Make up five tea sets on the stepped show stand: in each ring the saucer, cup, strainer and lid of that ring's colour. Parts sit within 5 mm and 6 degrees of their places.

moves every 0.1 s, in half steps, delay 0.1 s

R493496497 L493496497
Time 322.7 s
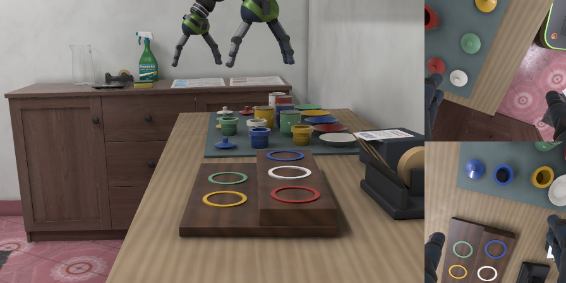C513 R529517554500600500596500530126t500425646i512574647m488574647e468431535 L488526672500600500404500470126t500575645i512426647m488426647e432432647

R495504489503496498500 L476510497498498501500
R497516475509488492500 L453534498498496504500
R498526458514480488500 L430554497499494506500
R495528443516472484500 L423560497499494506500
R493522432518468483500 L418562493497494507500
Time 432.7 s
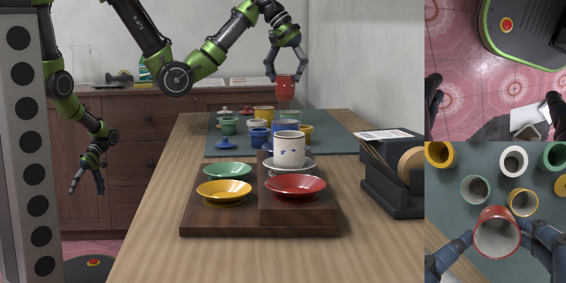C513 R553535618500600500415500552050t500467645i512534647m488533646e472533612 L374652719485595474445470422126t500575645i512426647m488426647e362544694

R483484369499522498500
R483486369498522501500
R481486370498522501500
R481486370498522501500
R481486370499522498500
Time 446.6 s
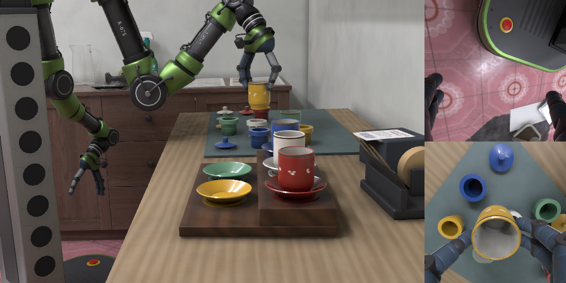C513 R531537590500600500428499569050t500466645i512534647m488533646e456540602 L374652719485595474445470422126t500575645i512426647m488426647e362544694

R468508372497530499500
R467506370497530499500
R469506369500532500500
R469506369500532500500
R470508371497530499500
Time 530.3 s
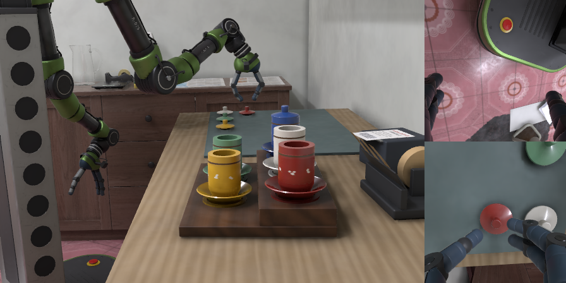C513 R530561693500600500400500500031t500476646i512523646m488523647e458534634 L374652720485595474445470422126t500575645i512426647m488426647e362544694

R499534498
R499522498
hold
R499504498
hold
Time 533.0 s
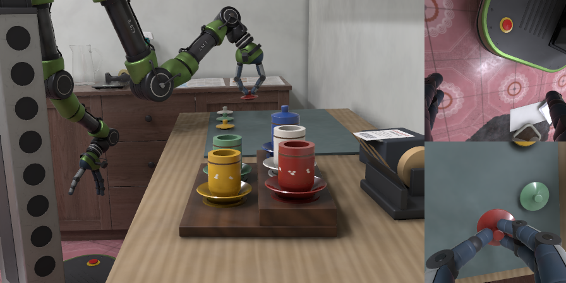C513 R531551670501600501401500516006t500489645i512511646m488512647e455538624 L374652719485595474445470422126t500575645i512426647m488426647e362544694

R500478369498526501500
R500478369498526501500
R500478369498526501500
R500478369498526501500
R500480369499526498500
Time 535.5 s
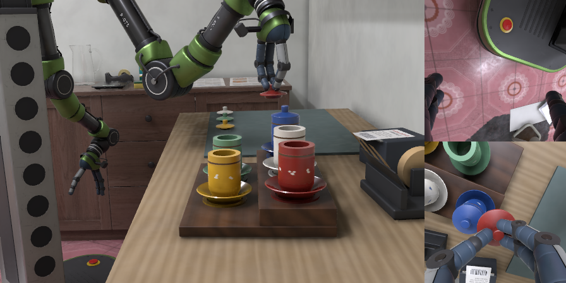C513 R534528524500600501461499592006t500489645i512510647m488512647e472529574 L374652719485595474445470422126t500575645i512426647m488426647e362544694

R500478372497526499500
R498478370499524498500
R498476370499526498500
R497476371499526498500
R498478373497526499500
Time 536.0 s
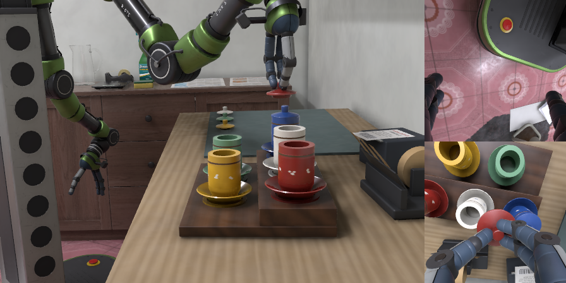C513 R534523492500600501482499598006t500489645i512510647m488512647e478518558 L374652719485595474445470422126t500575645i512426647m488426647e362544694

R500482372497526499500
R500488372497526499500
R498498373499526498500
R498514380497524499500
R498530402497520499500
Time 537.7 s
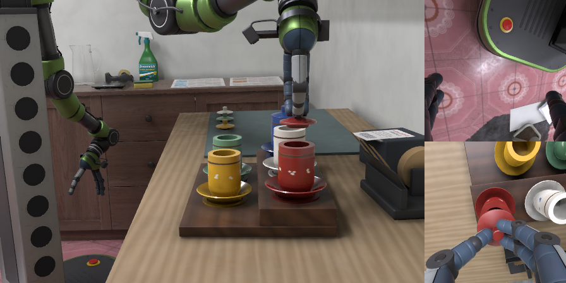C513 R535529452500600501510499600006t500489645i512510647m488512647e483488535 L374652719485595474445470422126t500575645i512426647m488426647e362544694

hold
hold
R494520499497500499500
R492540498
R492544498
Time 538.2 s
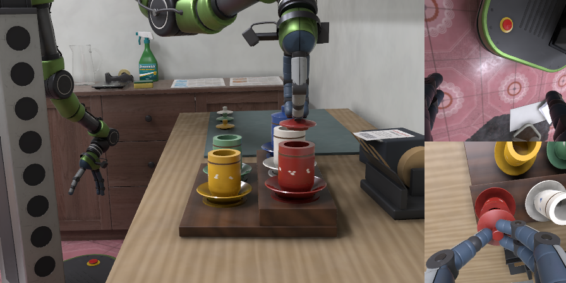C513 R534530452500600500510500600005t500488646i512509646m488512647e483489535 L374652719485595474445470422126t500575645i512426647m488426647e362544694

R494532499
R497520499
R497514502
hold
Ri500498499
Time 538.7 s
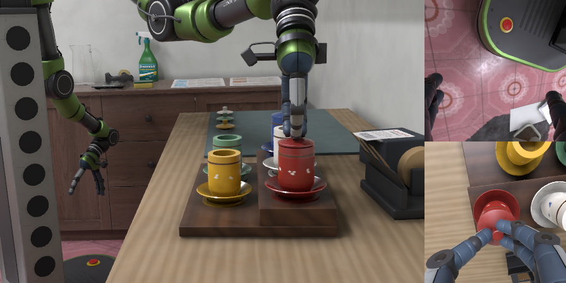C513 R534537451500600500510500600005t500488646i512509646m488512647e482492536 L374652719485595474445470422126t500575645i512426647m488426647e362544694

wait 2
Rt500502499i500499500m500497499
Rt500499500i500499500m500499500
Rt500498500i500501500m500502500
Rt500497500i500503500m500503500
Rt500497500i500505500m500504500
Rt500493500i500509500m500508500
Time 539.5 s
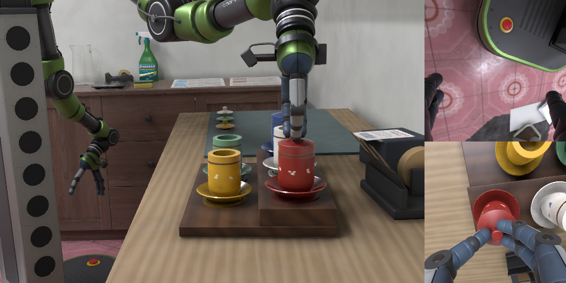C513 R534537451500600499510500600009t500486646i512510646m488513647e482492536 L374652719485595474445470422126t500575645i512426647m488426647e362544694

Rt500491500i500511500m500509500
hold
hold
Rm500501500
R496488505500498500500
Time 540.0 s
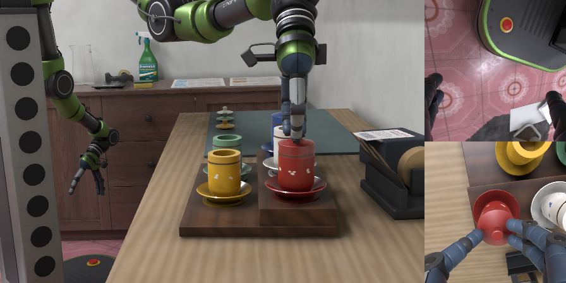C513 R534537451500600499510500600030t500476646i512522646m488523647e482492536 L374652719485595474445470422126t500575645i512426647m488426647e362544694

R496466512
R495450535500492500500
R494446565500486500500
R489458594500480500500
R486472618503476501500
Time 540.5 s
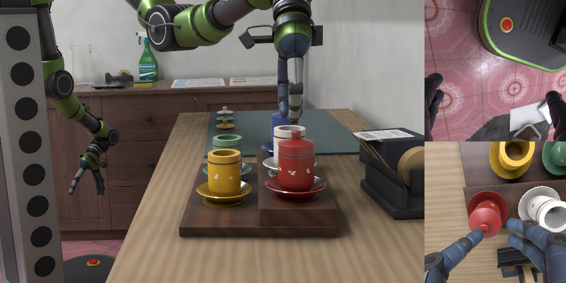C513 R533529459500600499504501600030t500476646i512523646m488523647e481497539 L374652719485595474445470422126t500575645i512426647m488426647e362544694

R485490631503472501500
R484502637503470501500
R484510637503470501500
R484514637503472501500
R486516636501472502500
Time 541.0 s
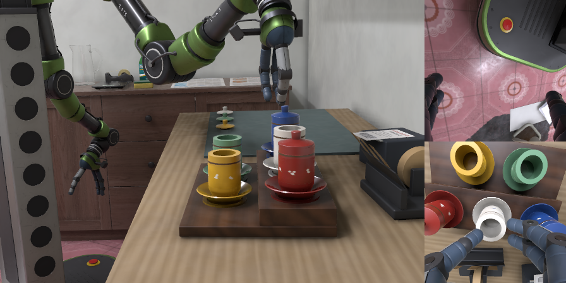C513 R530528488501600499483501599030t500476646i512523646m488523647e476517555 L374652719485595474445470422126t500575645i512426647m488426647e362544694

R486518636501472502500
R486518636503470501500
R484518637503470501500
R486516636503470501500
R486516636501472502500
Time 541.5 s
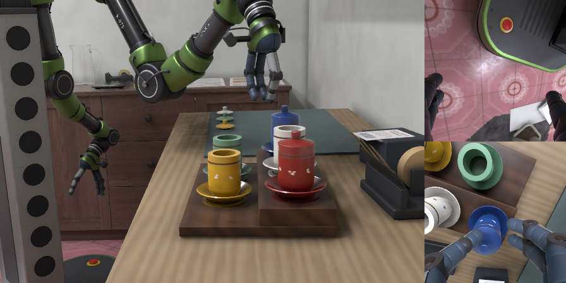C513 R527532518500600499462501592030t500476646i512523646m488523647e468531572 L374652719485595474445470422126t500575645i512426647m488426647e362544694

R486518636501472502500
R484518637503472501500
R483518635503470501500
R485516634503470501500
R485516634503472501500
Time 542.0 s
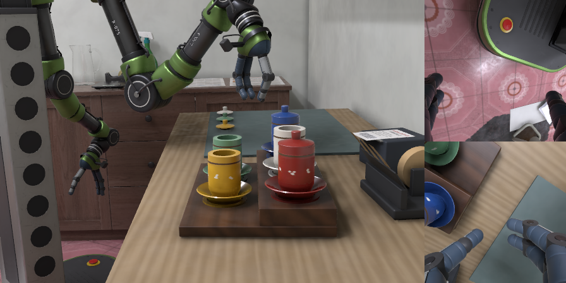C513 R525536548500600499442501582030t500476646i512523646m488523647e458539588 L374652719485595474445470422126t500575645i512426647m488426647e362544694

R486516636503472501500
R486518636502472499500
R485518634502470499500
R487518633502472499500
R487516633503472501500
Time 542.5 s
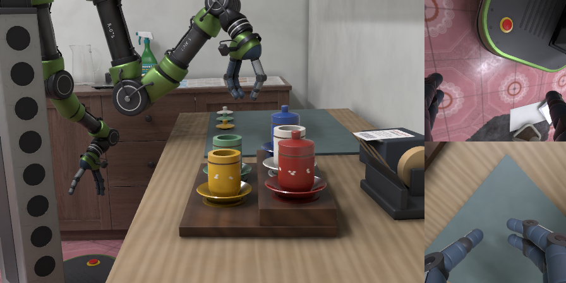C513 R522540578500600499426501567030t500476646i512523646m488523647e447543599 L374652719485595474445470422126t500575645i512426647m488426647e362544694

R488518634501472502500
R488518634501470502500
R486518636503470501500
R488516634502472499500
R488518634502472499500
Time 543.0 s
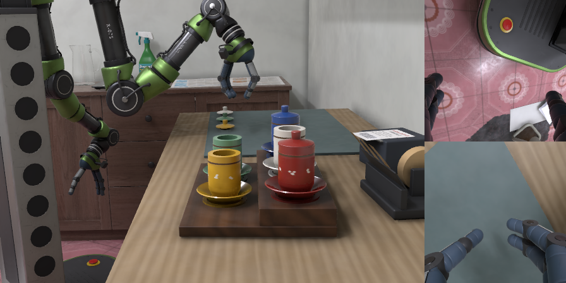C513 R519544608500600499413500549030t500476646i512523646m488523647e439544604 L374652719485595474445470422126t500575645i512426647m488426647e362544694

R488518634503472501500
R486518636503470501500
R486518636503470501500
R486518636503472501500
R488518634503472501500
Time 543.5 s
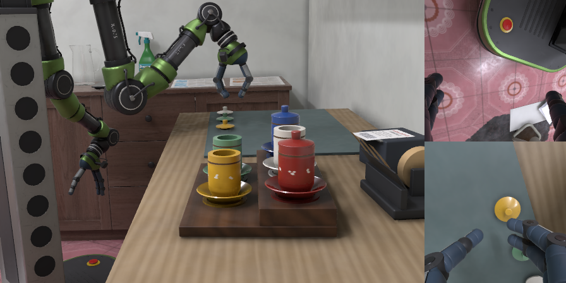C513 R516548638500600499404500528030t500476646i512523646m488523647e439544607 L374652720485595474445470422126t500575645i512426647m488426647e362544694

R488516634503472501500
R489516636502470499500
R489518636502470499500
R488518634503472501500
R488516632503472501500
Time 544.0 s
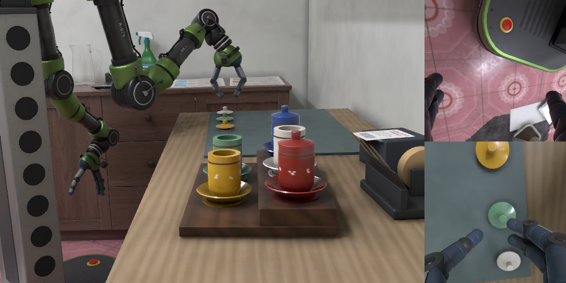C513 R513553668500600499400500506030t500476646i512523646m488523647e443542616 L374652720485595474445470422126t500575645i512426647m488426647e362544694

R488516627503474501500
R490514616503476501500
R491512596503480501500
R493508568502484499500
R498502536
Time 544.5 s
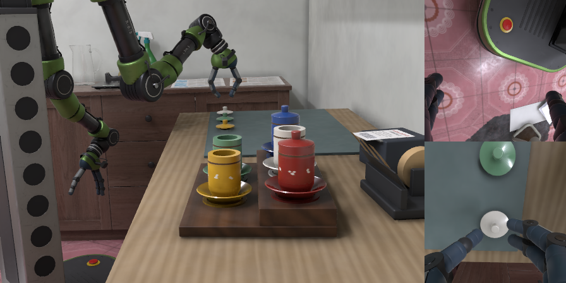C513 R510556692500600499401499489030t500476646i512523646m488523647e448539628 L374652720485595474445470422126t500575645i512426647m488426647e362544694

hold
hold
hold
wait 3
R499500496
hold
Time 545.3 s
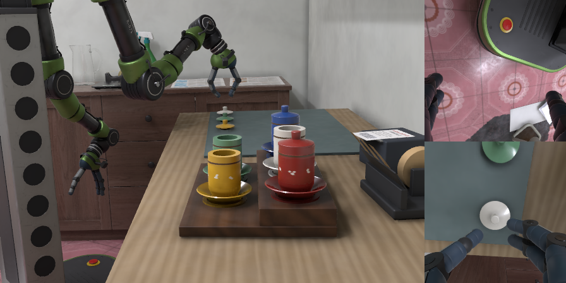C513 R510556697500600500401500485030t500476646i512523646m488523647e448538630 L374652720485595474445470422126t500575645i512426647m488426647e362544694

hold
hold
R504524499
R506546498
R504556499
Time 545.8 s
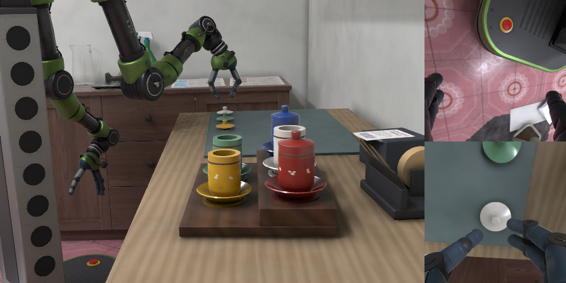C513 R510557696500600500401500485030t500476646i512523646m488523647e448538630 L374652720485595474445470422126t500575645i512426647m488426647e362544694

R502548499
R499534498
R499522498
R499510498
R499504498
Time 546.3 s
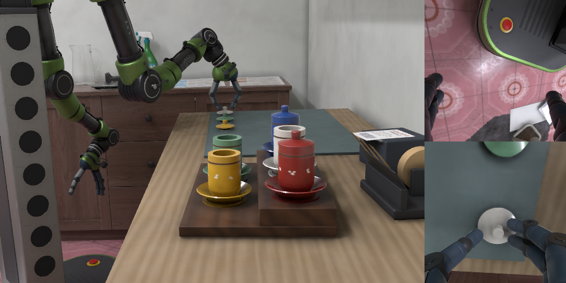C513 R511567697500600500401500485030t500476646i512523646m488523647e446539627 L374652720485595474445470422126t500575645i512426647m488426647e362544694

hold
hold
Rt500505500i500497501m500495500
Rt500506500i500496501
Rt500506500i500496501m500494500
Rt500506500i500494500m500494500
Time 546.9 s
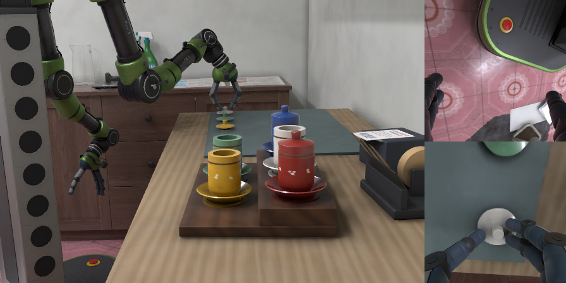C513 R511568697500600500401500485022t500480646i512520647m488519647e446539627 L374652720485595474445470422126t500575645i512426647m488426647e362544694

Rt500506500i500494500m500494500
Rt500506500i500494500m500494500
Rt500506500i500494500m500494500
Rt500506500i500494500m500494500
R499496498t500502499i500498499m500498499
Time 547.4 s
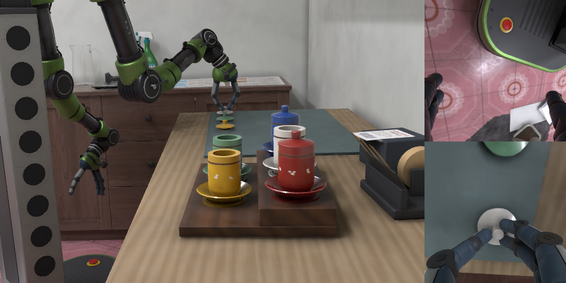C513 R511568697500600500401500485007t500488646i512513648m488511647e446539627 L374652720485595474445470422126t500575645i512426647m488426647e362544694

R499478491501502502500t500505497i500496498m500497498
R502456482501504502500t500507496i500494497m500496497
R505438458500510500500t500506497
R507432432500516500500t500506498m500495499
R508436402498522501500m500495499
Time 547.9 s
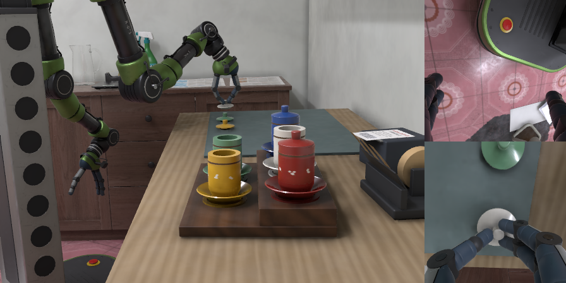C513 R512560692500600500401500489005t500490645i512512647m488511646e447539627 L374652720485595474445470422126t500575645i512426647m488426647e362544694

R510444384498526501500
R512456373498528501500
R515466369500528500500
R513472367498528501500
R514476364498530501500
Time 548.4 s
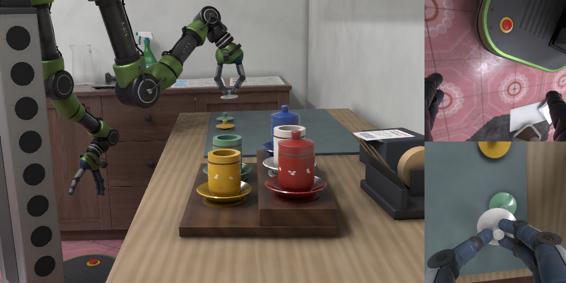C513 R514550669500600501400500507005t500489645i512512647m488511647e446541619 L374652720485595474445470422126t500575645i512426647m488426647e362544694

R514478364498530501500
R514480364497530499500
R512478366497530499500
R512478366497530499500
R512478366498530501500
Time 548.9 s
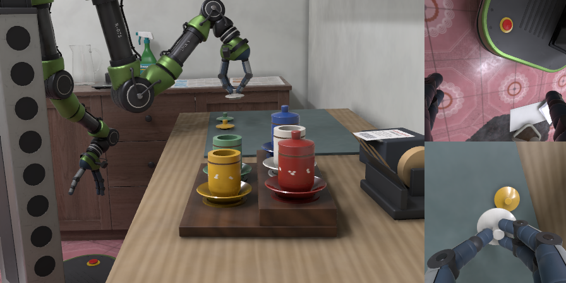C513 R518545639499600501404499529005t500489645i512512647m488511647e443543610 L374652720485595474445470422126t500575645i512426647m488426647e362544694

R514480364498530501500
R514480364497530499500
R514480364497530499500
R512478366497532499500
R513478363497532499500
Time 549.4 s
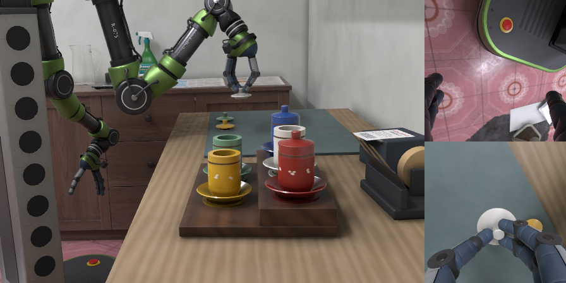C513 R522540607499600501415499553005t500489645i512512647m488511647e444543605 L374652719485595474445470422126t500575645i512426647m488426647e362544694

R514478364499530498500
R514478364497530499500
R514478364497530499500
R514478364498530501500
R514478364500530500500
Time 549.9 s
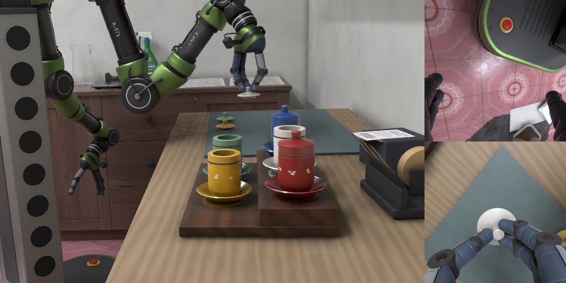C513 R525536580499600500428499569005t500489645i512512647m488511647e452541599 L374652719485595474445470422126t500575645i512426647m488426647e362544694

R512478366497530499500
R511478364497530499500
R511476364497530499500
R512476366497530499500
R512476366497530499500
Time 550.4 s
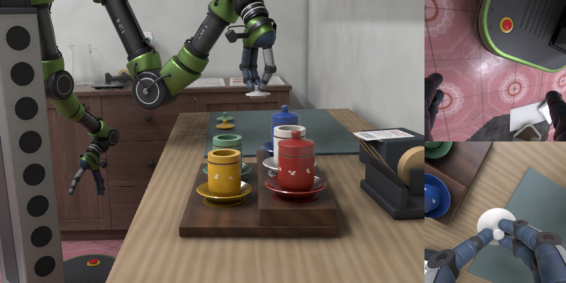C513 R528531547499600501448499585005t500490645i512512647m488511647e463537588 L374652719485595474445470422126t500575645i512426647m488426647e362544694

R512478366499530498500
R512478366499530498500
R512478366497530499500
R513476367497530499500
R512478368498530501500
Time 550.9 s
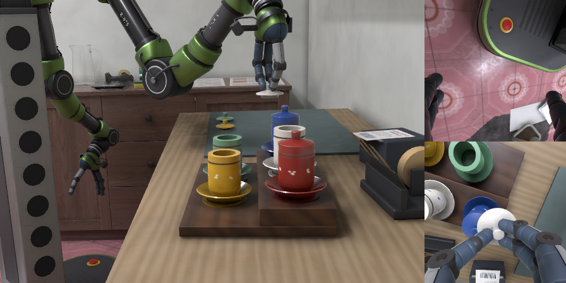C513 R532527520499600501467499594005t500490645i512512647m488511647e473528572 L374652719485595474445470422126t500575645i512426647m488426647e362544694

R512482368499530498500
R511490371499530498500
R510500380497528499500
R508514402497522499500
R505526429497516499500
